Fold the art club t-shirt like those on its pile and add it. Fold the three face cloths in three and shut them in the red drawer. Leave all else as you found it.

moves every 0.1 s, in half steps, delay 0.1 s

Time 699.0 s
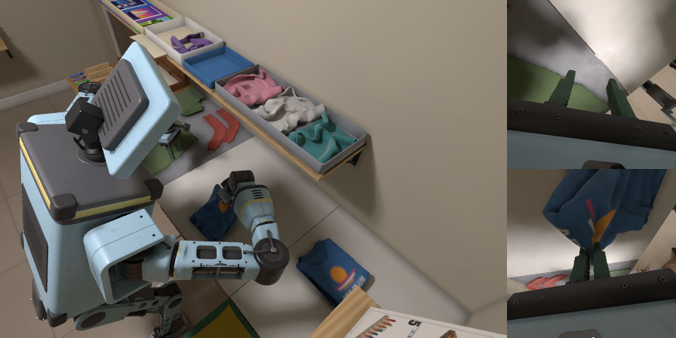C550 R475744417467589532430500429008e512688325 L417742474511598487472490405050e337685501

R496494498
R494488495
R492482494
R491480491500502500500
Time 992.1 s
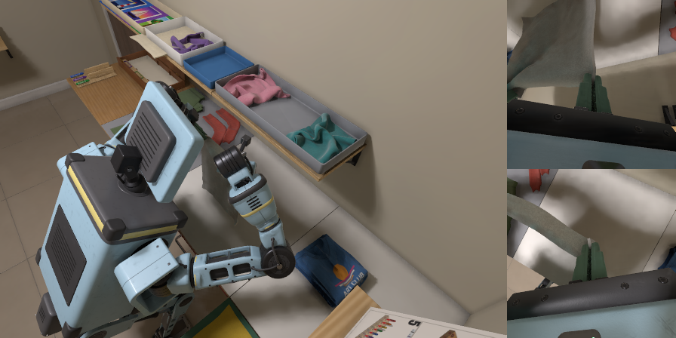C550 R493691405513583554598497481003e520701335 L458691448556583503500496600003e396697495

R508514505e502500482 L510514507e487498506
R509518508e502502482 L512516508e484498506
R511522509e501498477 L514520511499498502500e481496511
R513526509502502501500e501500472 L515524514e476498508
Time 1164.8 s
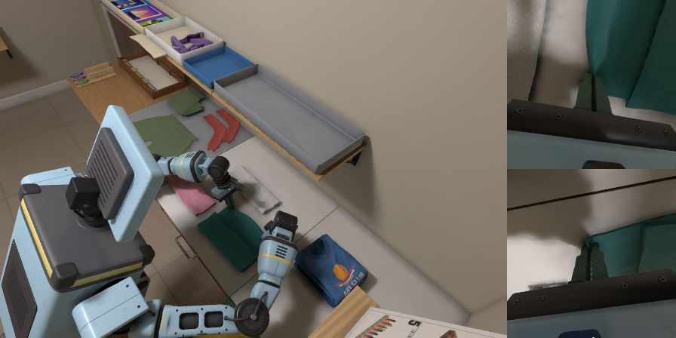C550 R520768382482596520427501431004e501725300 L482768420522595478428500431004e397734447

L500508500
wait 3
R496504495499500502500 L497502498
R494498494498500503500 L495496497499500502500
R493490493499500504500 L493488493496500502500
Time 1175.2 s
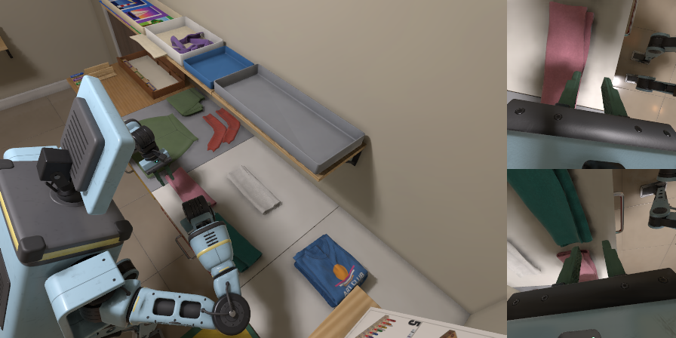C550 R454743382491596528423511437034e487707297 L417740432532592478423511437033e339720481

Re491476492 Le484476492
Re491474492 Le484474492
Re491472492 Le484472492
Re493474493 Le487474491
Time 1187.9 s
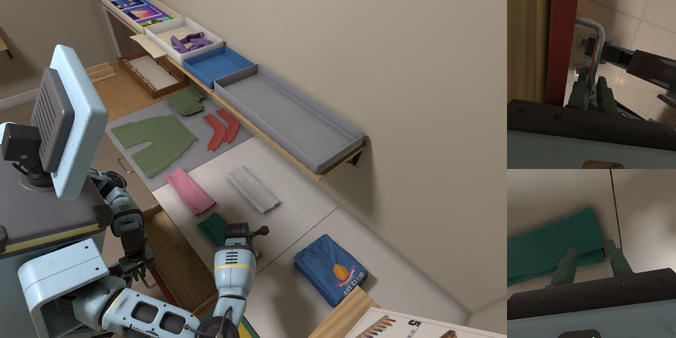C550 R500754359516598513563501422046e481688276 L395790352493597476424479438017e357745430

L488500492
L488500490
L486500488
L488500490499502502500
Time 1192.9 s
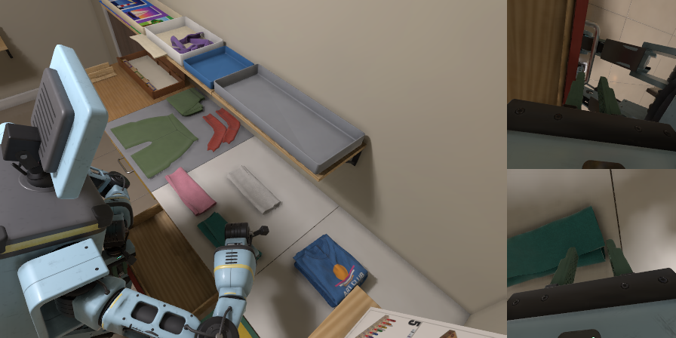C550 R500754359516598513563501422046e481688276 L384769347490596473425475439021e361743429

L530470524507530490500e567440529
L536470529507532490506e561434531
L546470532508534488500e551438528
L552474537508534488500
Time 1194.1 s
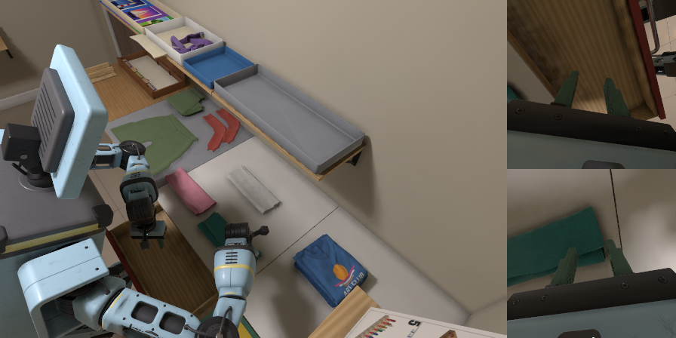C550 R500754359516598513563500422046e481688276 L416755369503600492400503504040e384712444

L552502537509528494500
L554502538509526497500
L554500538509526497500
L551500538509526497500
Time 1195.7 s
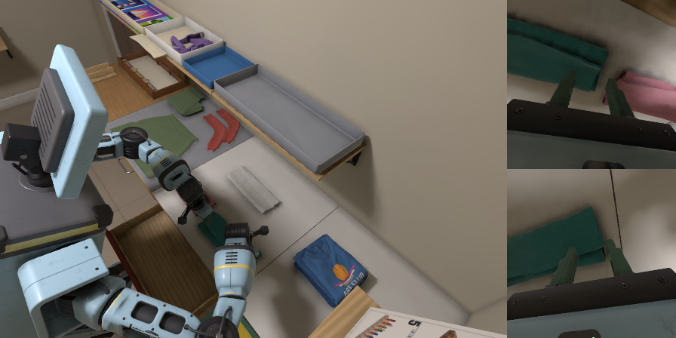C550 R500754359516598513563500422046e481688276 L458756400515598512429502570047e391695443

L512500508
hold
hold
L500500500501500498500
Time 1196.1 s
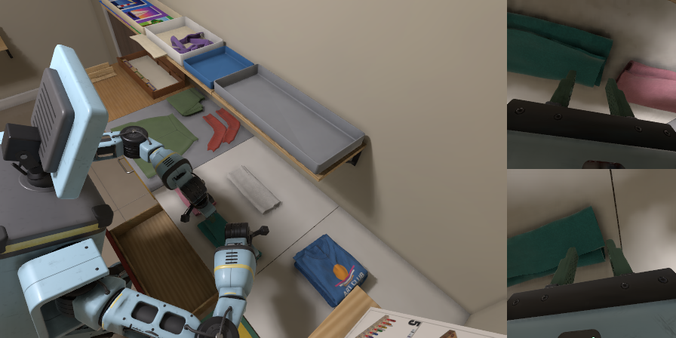C550 R500754359516598513563501422046e481688276 L461756401515598512432502573047e392694443

hold
R502506501500498500500 L500504500498500499504
R504516501502496504500 L501512503497500498500
R504524501504494505500 L499520504495500497500
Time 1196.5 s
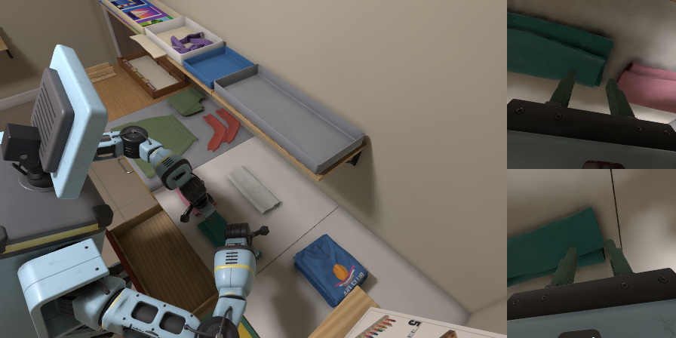C550 R500755359515598514564501423046e481688276 L461757401516598512432503573052e392694443

R506528502506494506500 L498524503493500496497
R506530502505494508500 L498526503492500497500
R508530503505494508500 L498526506492500497500
R508530503505494508500 L499524504493500496500
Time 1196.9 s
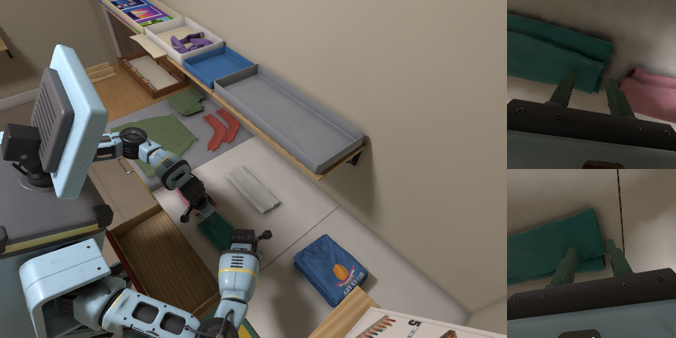C550 R501761360510598518567507426046e480690276 L460762402519598507432508573048e390697445

R506526502503494507500 L499522504495502497500
R504518501502496504500 L501516503497502498500
R502508501
L500500500
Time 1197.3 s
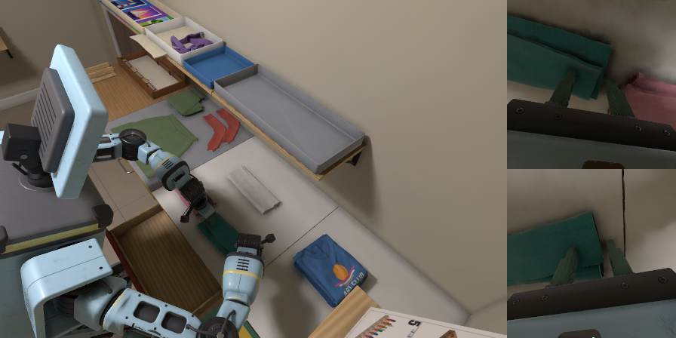C550 R503766360505598520569511429046e480692277 L460766403521598503433512573048e387701446

hold
hold
R500502500 L500502500
R500504500 L502504501
R502506501 L502506501
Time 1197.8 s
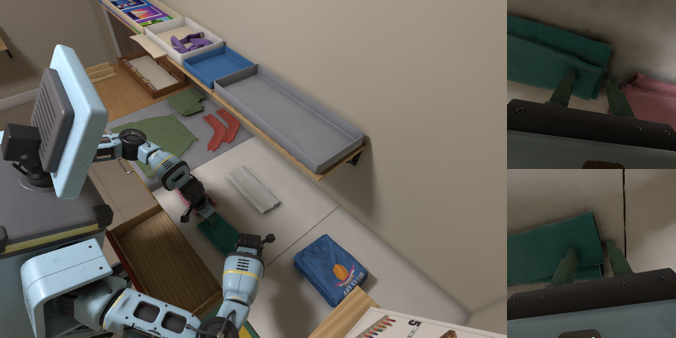C550 R503766360505598520569511429046e480693277 L460767403521598503433512573049e387701447

R502506501 L501506498
R499508502 L501506498
R499508502 L502506501
R502506501 L502506501
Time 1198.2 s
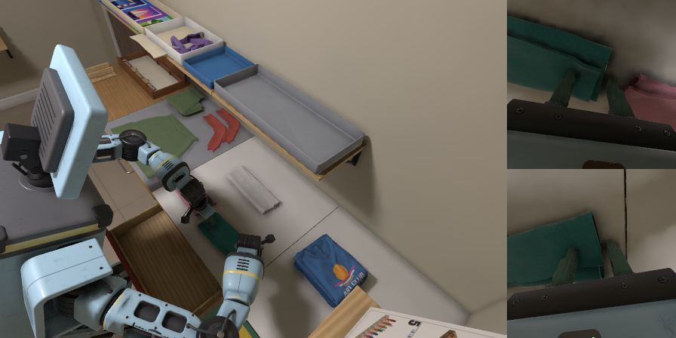C550 R503768360505598520569511429045e480693277 L461768403521598503433512573048e387701446

R502506501 L502506501
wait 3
R500504500500500500500
hold
hold
R500506500500500500495 L500506500500498500494
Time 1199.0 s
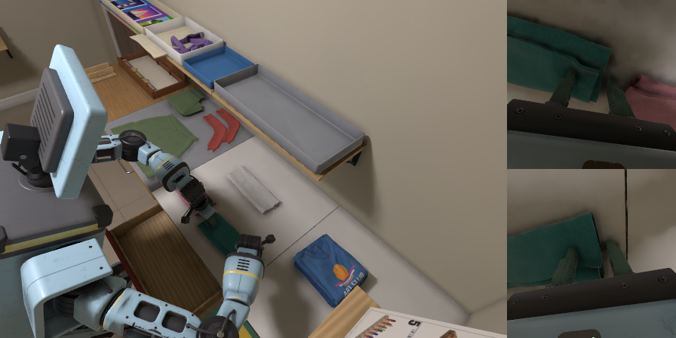C550 R503768360505598521569512429046e480694278 L461768403521598503433512574048e387702446

R499506502 L503506499
R498504503500500500490 L504504498500500500492
R498504503 L504504498
R498506503498500499493 L504506498502500501493
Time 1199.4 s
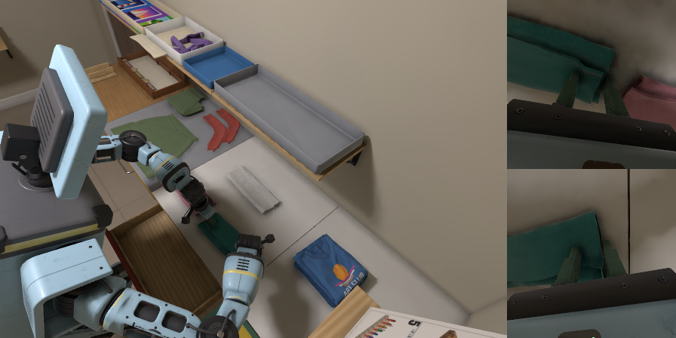C550 R502768361504598521569512429035e480694278 L461768403522598503433513573037e387702446

R497506505 L505506496
R499506502498500499494 L504506498501500503493
R496506502 L504506498
R497506501498500499493 L503508499502500501493
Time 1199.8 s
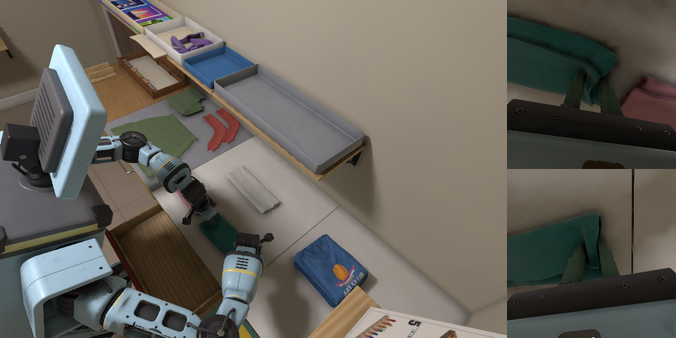C550 R501768362505598521569512429023e480694279 L462768402522598503433513573024e388702444

R496506502 L502506497
R499508502499500502494 L501508498502500501493
R498508503499500502500 L504508498
R497506501498500499494 L504506498501500503494
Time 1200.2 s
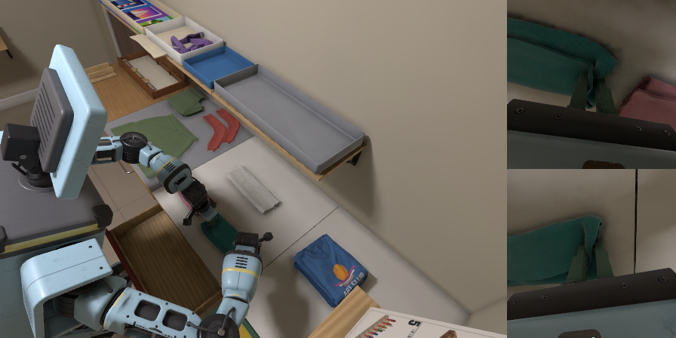C550 R501768363504598521569512429013e480694279 L463768401522598503433513573014e389702443

R496506502 L504506498
R496508502499500502495 L504508498500498500494
R495508504499500502495 L503506495500500500494
R496508502 L503506495500500500495
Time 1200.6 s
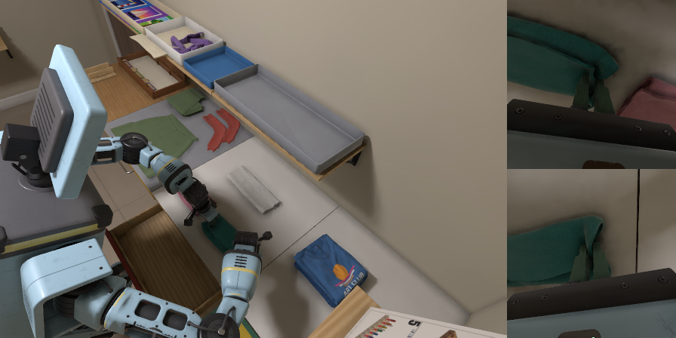C550 R500767363505598521569512429007e480694279 L464768400522598503433513573009e390702442

L502506497500500500495
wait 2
L500508500
hold
R497506501
hold
R498508499
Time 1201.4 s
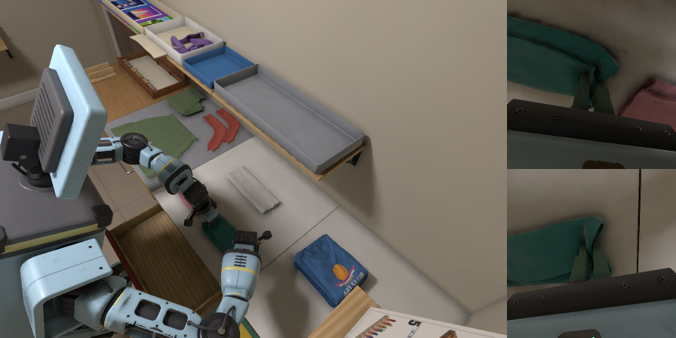C550 R500767364505598521569512429007e480694280 L464768400522598503433513573008e390702442

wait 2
R495496497499500504500 L497494498499500502500
R493484496500500507500 L495482497494500501500
R491476496502500508500 L495474497493502500500
R491470496503498507500 L496468499494502498500
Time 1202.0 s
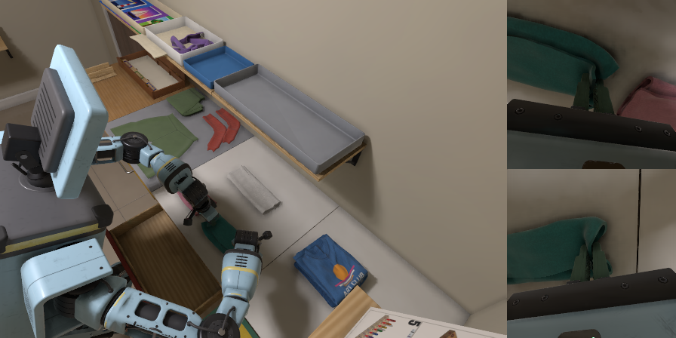C550 R499765363502598521569514429006e480693278 L464765400522598500433514573008e389701444

R493468496503498507500 L496466499494500498500
R495472497502500508500 L495472497493500500500
R497484498 L497484498
hold
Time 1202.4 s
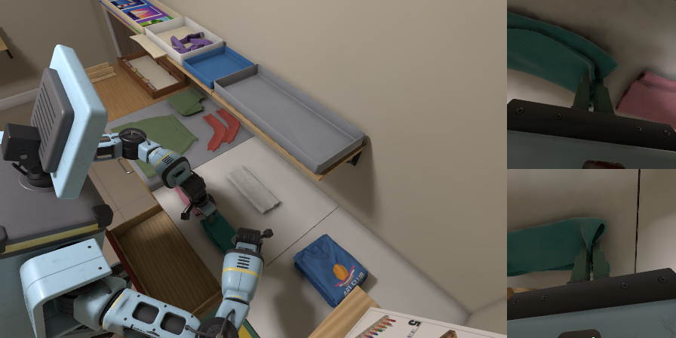C550 R498759362497597523569518430006e480691277 L463759399522597496434518573008e388699446

R500500500502500501500
hold
hold
hold
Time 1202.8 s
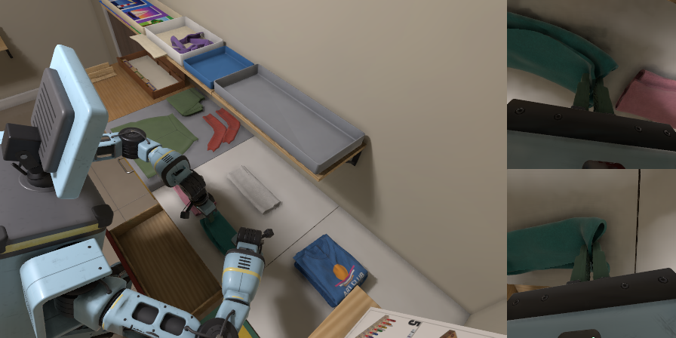C550 R498759362496597523569519430006e480691276 L462758399522597496434518573008e388699447

L498500499
R492498497499500502500 L492498497
R484496492499502502500 L482496498499502502500
R474494488498502503500 L473494497496504502500
R468494486497502505500 L467494493495504504500
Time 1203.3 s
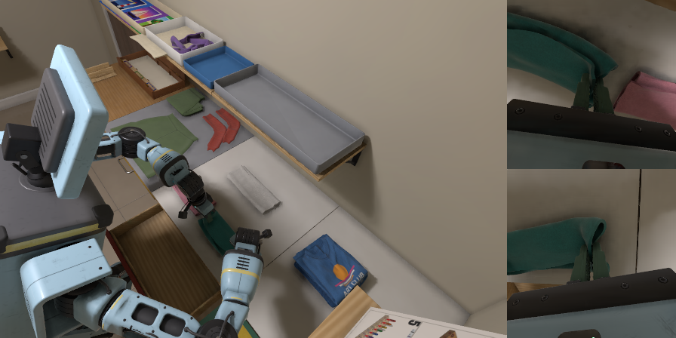C550 R495758361496597522568519429006e480691275 L460758399522597495434518573008e387699448

R458494487497502505500 L459494493494504506500
R452494485496504507500 L453494491494504506500
R449494486496504507500 L448494492494504506500
R447494487496504507500 L445494493493506507500
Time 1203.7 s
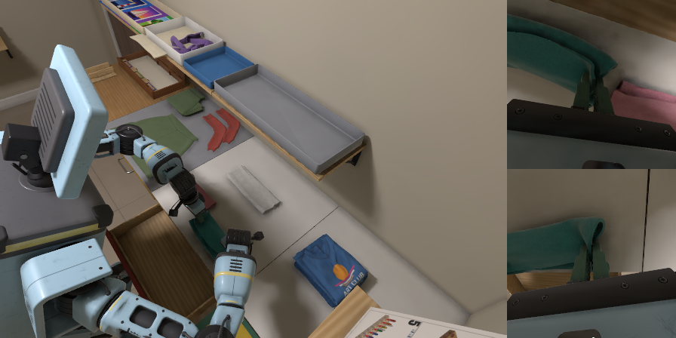C550 R486757358492598520565520427006e479690272 L451756397518598490436520574008e383700452

R445494485496502507500 L447494494493506507500
R445496485495502508500 L448496495494506506500e475500524
R446498488495504508500 L447500497494504506500e475500524
R446500491496502507500e500496500 L446500498494502506500
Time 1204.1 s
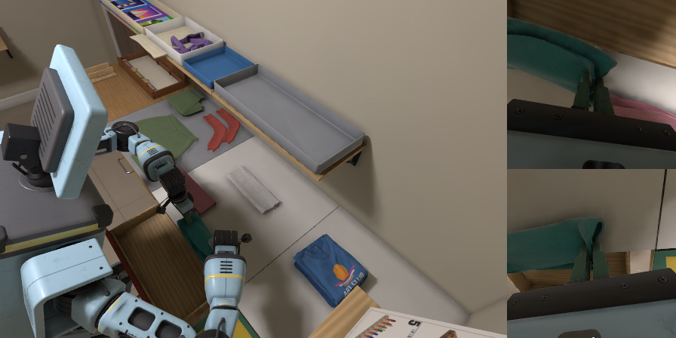C550 R474755355488598517563521425006e478690270 L439755395514598485438521576008e378701458

R446502495497500505500 L445502500496502507500
R445500500495500504500 L443502503497500505500
R442504500494500506500 L442506505497500505500
R441506502494500506500 L442506505497502505500
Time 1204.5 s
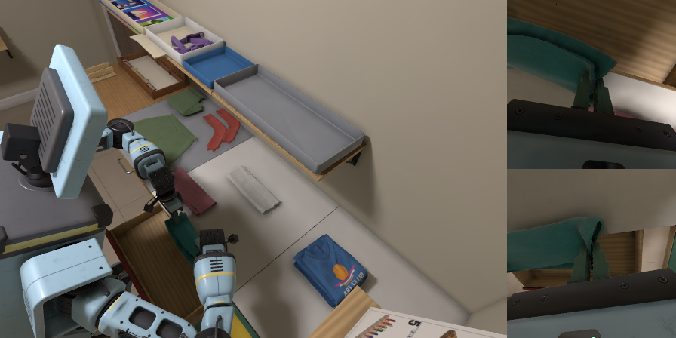C550 R462756355484598514562521424006e478690271 L427756396511598481438521575008e371702463

R440508504497500505500 L442506505496502507500
R442508505497498505500 L442506505496500507500
R443508503494498506500 L443506503497500505500
R443508503494500506500 L446508503497502505500
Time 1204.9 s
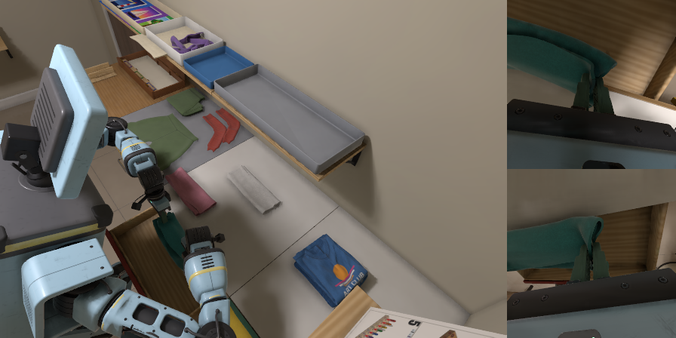C550 R449757356480597511562521424006e479693275 L415757396507597478437521575008e363703468

R444508502497500505500 L447510501497502505500
R448510499497500505500 L448512499497500505500
R450512496 L453512495498500503500
R451514494e501514520 L457512493
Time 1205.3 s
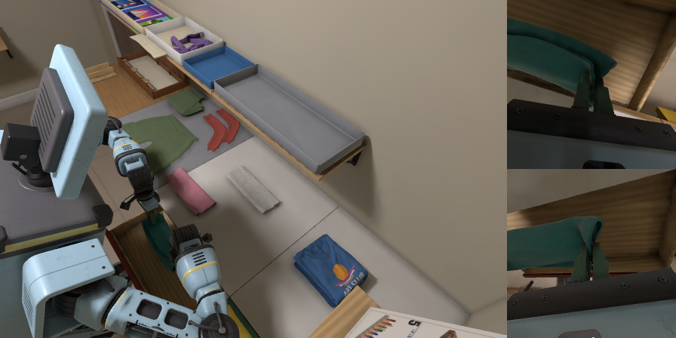C550 R437759356477597508561521423006e480697280 L403759396504597476437521575008e355705471

R455520492499500502500 L458518491
R458526491 L459526490
R459532490500500500500 L462532489
R463534488 L463534490
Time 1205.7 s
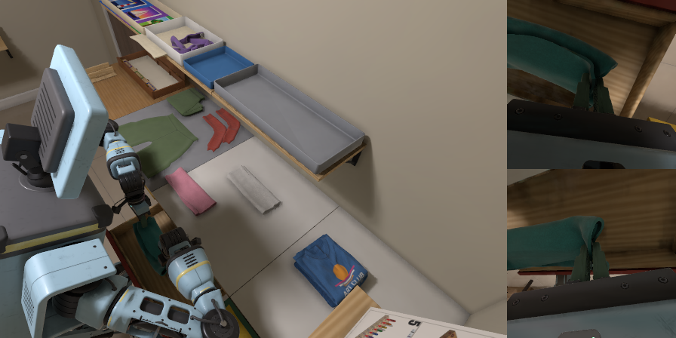C550 R428764354476597508561521423006e479701283 L394764394503597475437521575008e350708472

R471530490501500498500 L469532492
R475528491 L475530491503500499500
R479524491 L479524491
R484518492 L486518493
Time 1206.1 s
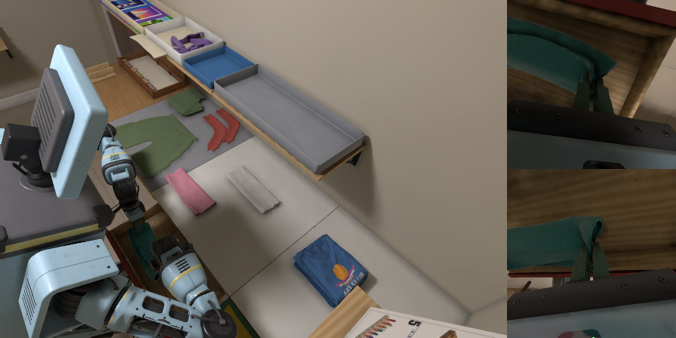C550 R421770352477597508561521424006e477707284 L388771392504597476437521575008e345713471

R491510496 L492510497
hold
hold
hold
R499508497501500498500 L498506496501500498500
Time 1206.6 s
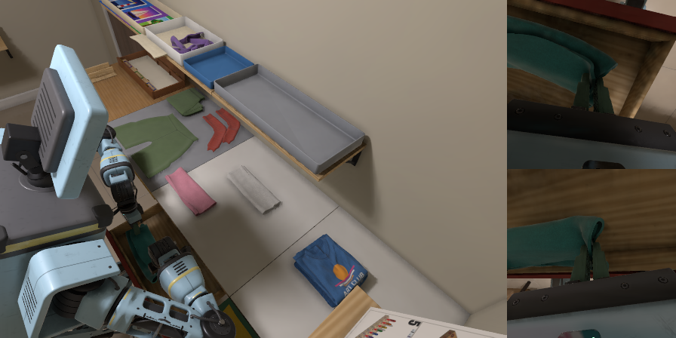C550 R419772351477597508561521424006e476709285 L387772392504597477437521575008e344715470

R497518493502500497500 L494516494504500498500
R494526491502500494500 L491526492505500496500
R493530493503502492500 L491530492507500497500
R493532496503502492500 L493534493507500497500
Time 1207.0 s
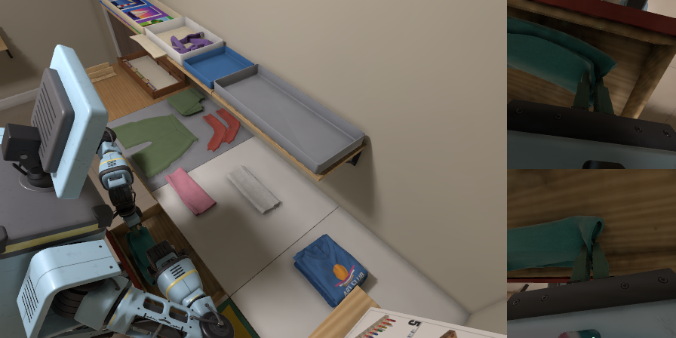C550 R419777350481598509562519424006e475711284 L385777390506598479438520576008e344717469

R494534494503500492500 L494534494508498495500
R496534495504500491500 L494534494509498494500
R494534494505502489500 L496532495509500494500
R495534497505502489500 L498534496510500495500e507516486
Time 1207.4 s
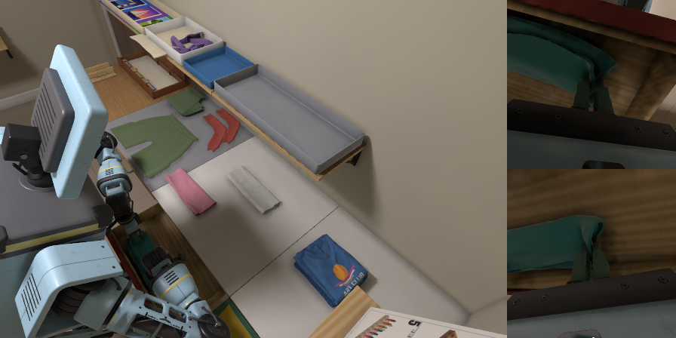C550 R417784349487598512563517424006e473715284 L384784389509598485437517576008e344722466

R496534499503500488500 L499534497512500493500
R498530499503500488500 L499530497509498494500
R498522499503502492500 L497522498506498494500
R498514499502502497500 L498514499505500496500
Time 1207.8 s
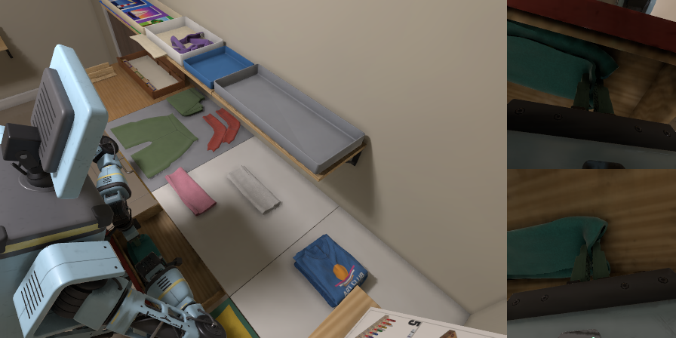C550 R417790349496599515564514424006e470720284 L384790388514599492438515577008e345725463

hold
hold
hold
R498508496497500501504 L501506503501500503514
L498504503
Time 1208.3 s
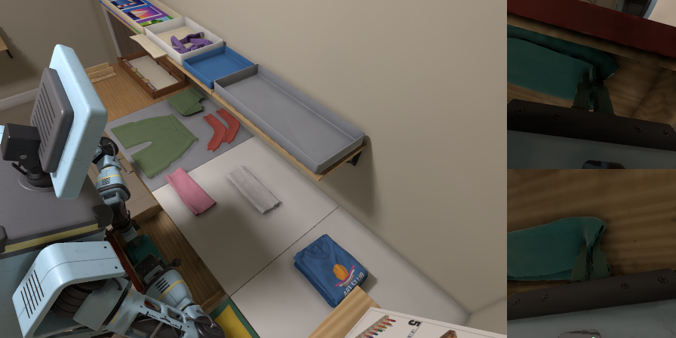C550 R417791349497599516563515424006e469721284 L384791388515599494438514577008e345726462

R499506497497500501508 L498502503502500501507
R501502496 L498498503500500500500
R501502496497500501510 L497498505499500502509
R503502492 L495498508
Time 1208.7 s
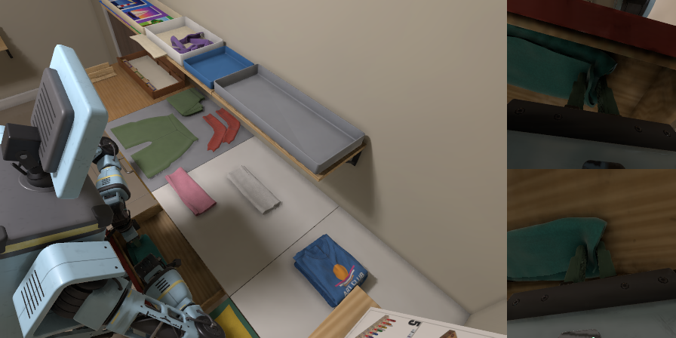C550 R417791348497599515563514424019e469721284 L383791389514599494438514577018e345726462

R505500492499500502510 L492496509499500502514
R508500488 L491498511
R509498489499500502510 L492498512499500502509
R510498488 L492498512
